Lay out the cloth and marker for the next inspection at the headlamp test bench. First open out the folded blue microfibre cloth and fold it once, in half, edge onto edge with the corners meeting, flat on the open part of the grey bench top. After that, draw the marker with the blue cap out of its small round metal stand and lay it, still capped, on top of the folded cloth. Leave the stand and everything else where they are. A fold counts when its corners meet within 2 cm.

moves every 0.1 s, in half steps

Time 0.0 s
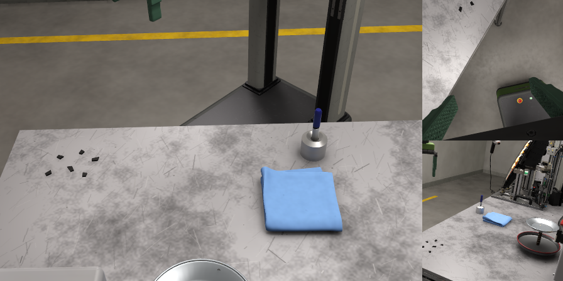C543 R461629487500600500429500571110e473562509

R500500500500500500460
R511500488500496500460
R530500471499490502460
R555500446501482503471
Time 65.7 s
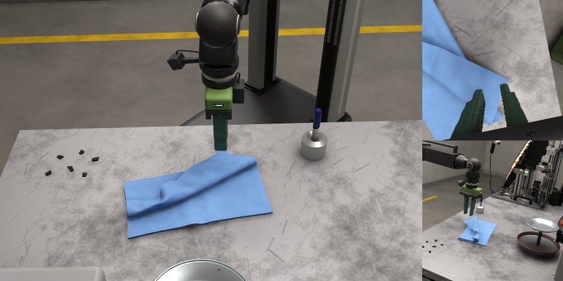C543 R503678439500600500503500600026e507611463

R503500511500472500500
R504500509500476500500
hold
R501500503
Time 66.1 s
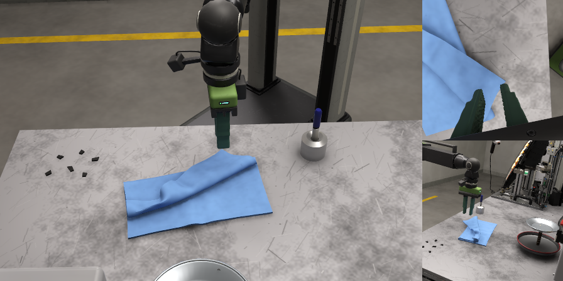C543 R503678440500600500491500600026e508611465

hold
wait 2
R500506500
R500518500e497518501
R500536500e497536501
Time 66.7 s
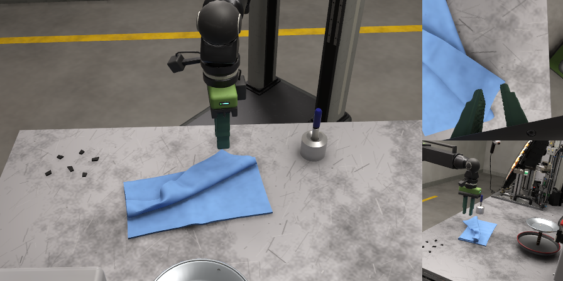C543 R503679440500600500490500600026e508612465

R500550500e497548501
R500554500e497554501
R500546500e498546499
hold
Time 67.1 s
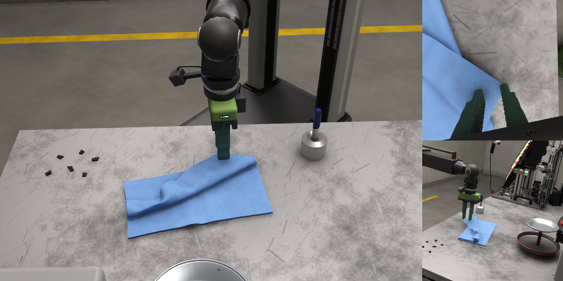C543 R503687440500600500490500600026e508620465

hold
hold
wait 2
R500502500
R500504500
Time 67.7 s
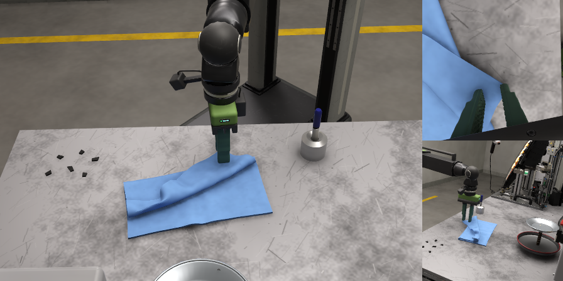C543 R503689440500600500490500600026e508622465

R500506500
R500506500
R500508500
R500510500
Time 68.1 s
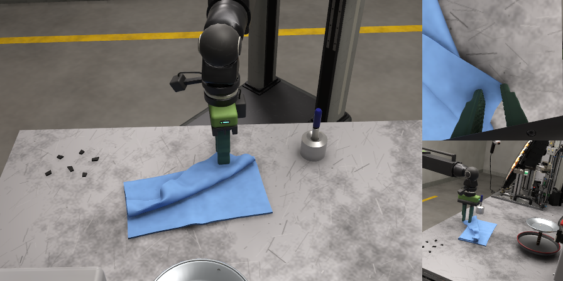C543 R503690440500600500490500600026e508623465

R500512500
R500498500e500498500
hold
hold
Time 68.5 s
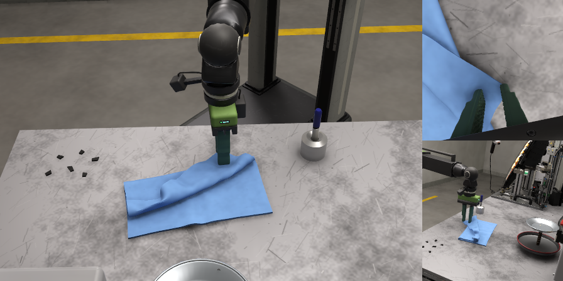C543 R503690440500600499490501600026e508623465

hold
hold
hold
R500500500494500499500
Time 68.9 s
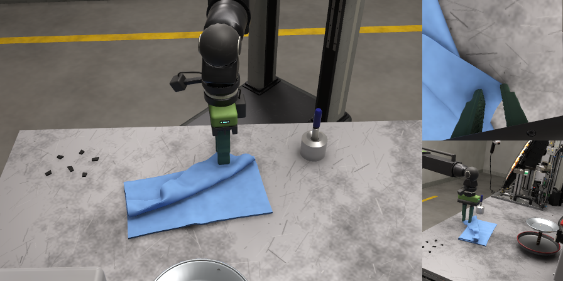C543 R503690440500600499490501600026e508623465

R500500500488500498500
R500500500488500498500
hold
hold
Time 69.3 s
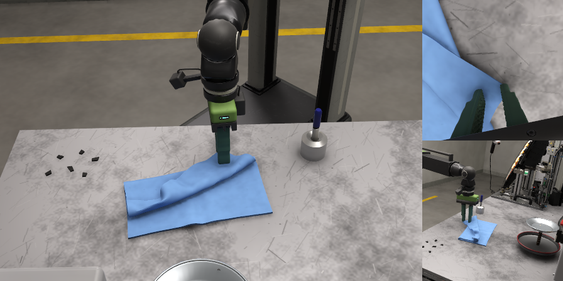C543 R503690440501600493490507599026e507623469

hold
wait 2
R500502500
R500504500
hold
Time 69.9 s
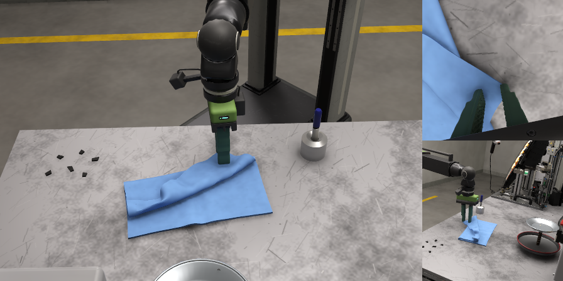C543 R503690440501600493490507599026e507623469

hold
hold
R500502500500500500474
hold
hold
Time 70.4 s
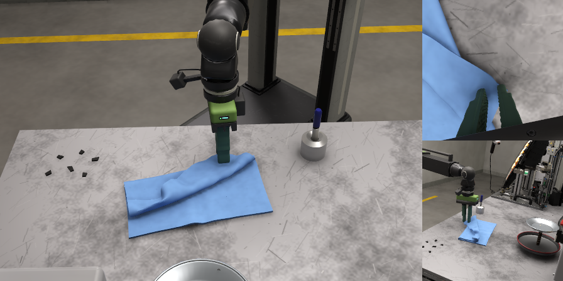C543 R503690440501600493490508599017e507624469

hold
hold
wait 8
R497496501
R497486501e500484496
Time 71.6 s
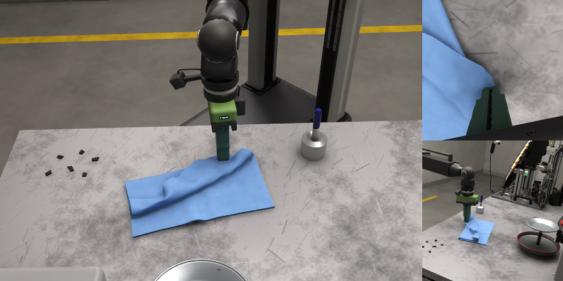C543 R503690440501600492490508599002e507623470

R498474499e500474496
R500470500e502470496
hold
hold
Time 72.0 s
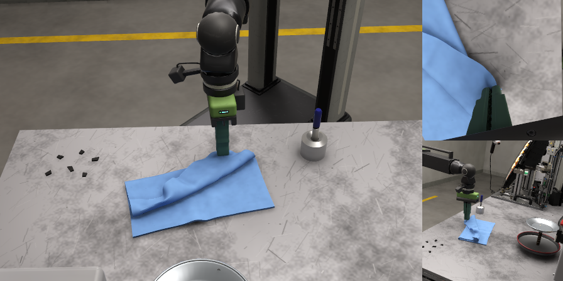C543 R503686440501600493490507599002e507619469

hold
hold
R501496498492498502500
R502494496484496505500
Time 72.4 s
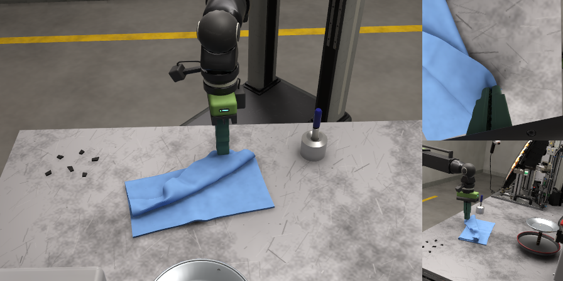C543 R503686440500600491490509599002e507619470

R503490495473496508500
R503484495463494509500
R504476493458492511500
R505470491457492513500
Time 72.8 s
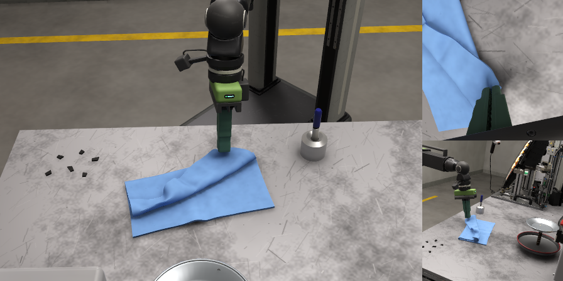C543 R504683439496596472485528595002e511619481

R508464486458486514500
R511462481462482516500
R513460475465478518500
R514458474468474521500
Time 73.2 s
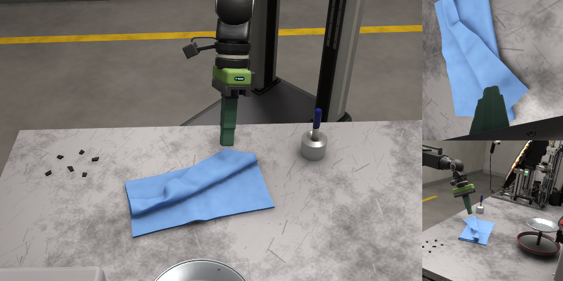C543 R506677436491587451473545585000e515619492

R516460470471472523500
R517464468478470524500
R513476475486478517500
hold
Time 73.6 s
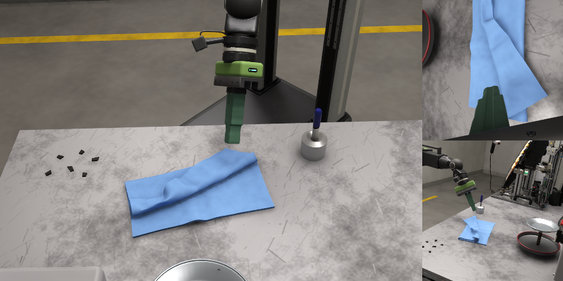C543 R508672431489580440455550574000e518619496

R503494495
R501496498
hold
R500502500501502498531
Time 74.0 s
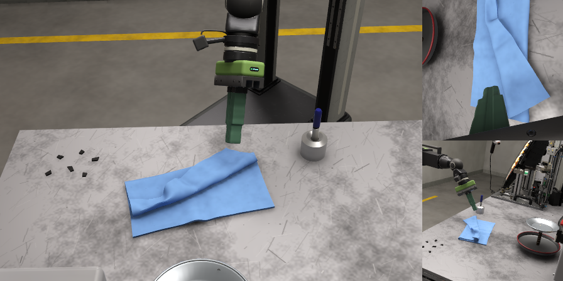C543 R508672431489579440454550574000e519619496

R496508503503508495500
R495514504507516488500
R494518506510524482500
R493522508512530477500
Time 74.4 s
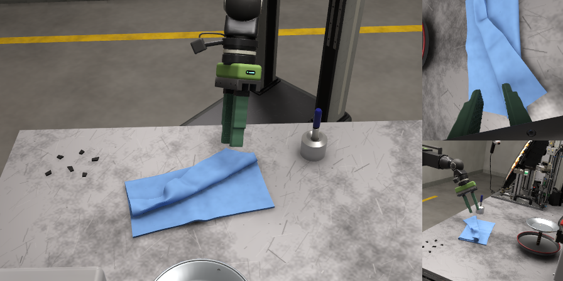C543 R508674431489582444465550579031e518619494

R492524510513532475500
R492524510516534475500
R492524511515536476500
R492522510515538476500
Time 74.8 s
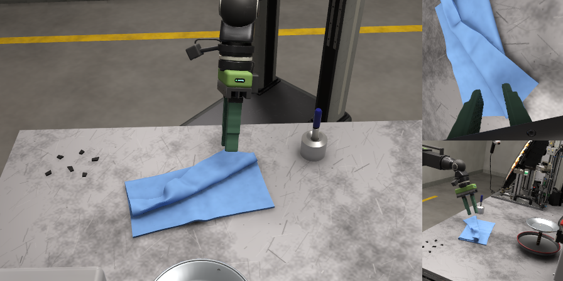C543 R506678433491588453488546588031e516619490

R492520510516538479500
R492520510516538479500
R492518510516538479500
R492518511517538482500
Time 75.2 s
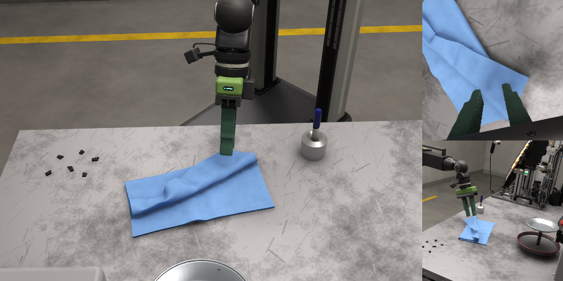C543 R505681435493592462513538591031e514619485

R492516511517538482500
R492516511516538484500
R492514510518540485500
R494512511518540485500
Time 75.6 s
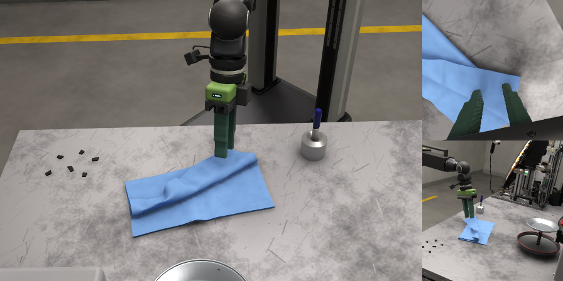C543 R504683436495596472536528589031e512619480

R494510511517540486500
R492510510518540487500
R492508510517540489500
R492508510517540489500
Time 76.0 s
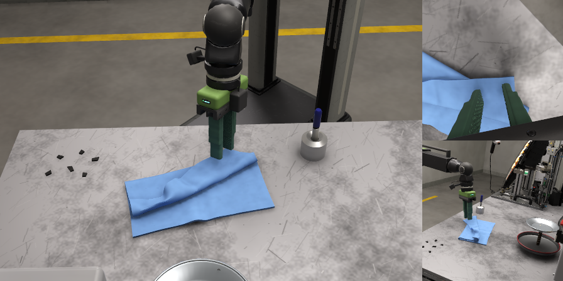C543 R503685438497598483558516580031e510619475

R492506510518542492500
R492506511518542492500
R492504511520542493500
R492502510517540493500
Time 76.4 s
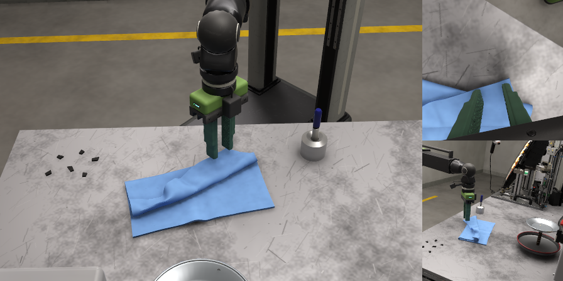C543 R502686440499600494576505565031e507619470

R495502509515534494500
R496500507511524497500
R498500504507514499500
hold
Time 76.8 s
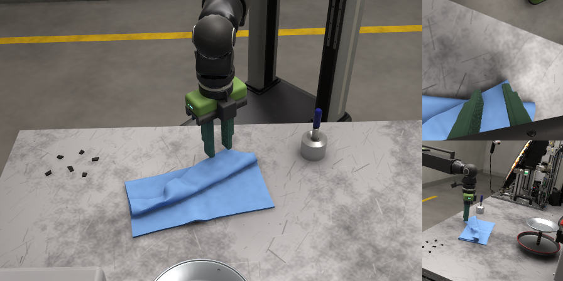C543 R501686441500600500584500555031e506619466

hold
hold
R502500505500500500497
R504500509
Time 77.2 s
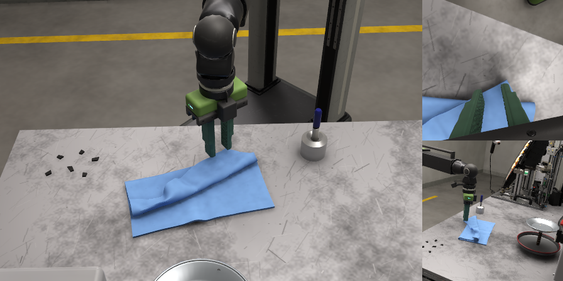C543 R501686441500600500584500554028e506619466

R504500509501502498500
R503500506
hold
R500500500500500500500
R500500500
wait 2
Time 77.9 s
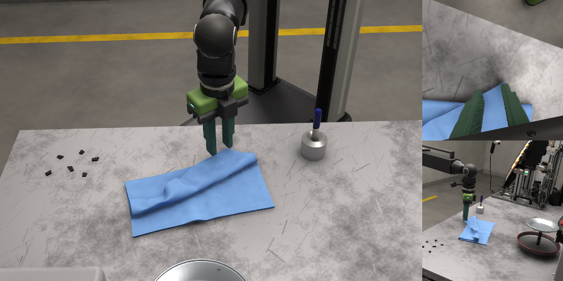C543 R502686442500600500584500554028e506619467

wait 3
R500502500
R500504500
R500508500
R500508500
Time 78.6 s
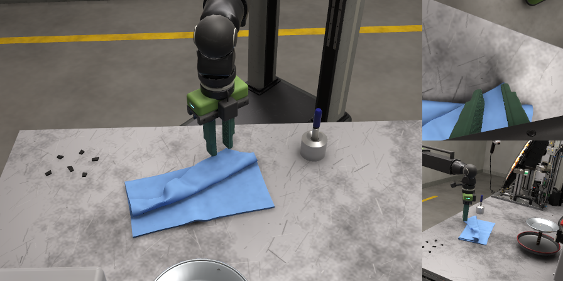C543 R502687442500600500584500554028e506620467

R500510500
R500510500
R500512500
R500512500
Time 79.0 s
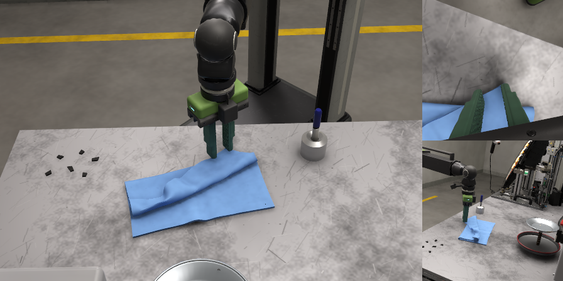C543 R502689442500600500584500554028e506621467

R500512500
R500512500
R500512500
R498512499
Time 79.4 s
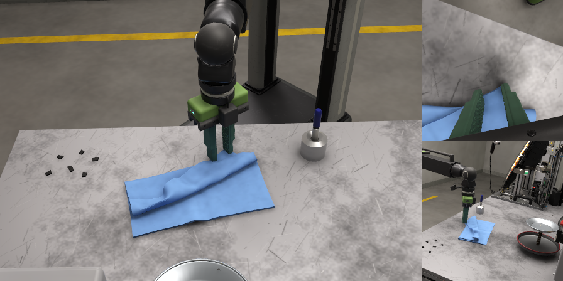C543 R502691442500600500584500554028e506623467

R498512499
R500498500e500498500
hold
hold
